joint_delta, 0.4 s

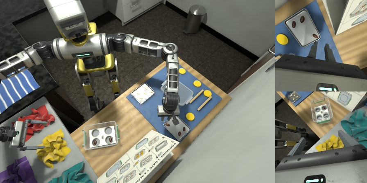R joints 104 54 -103 75 -39 77 -76, 511 -226 199, -1 71 -71, 100 1 0, 110. L joints 97 67 -96 83 -88 81 9, 502 422 115, 16 -3 -99, -13 -99 1, 25. Torso joints 389. Base. Camera 725 230 960, -45 6 -89, 15 99 -1

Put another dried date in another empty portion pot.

L455476522294528448298500 B500500500
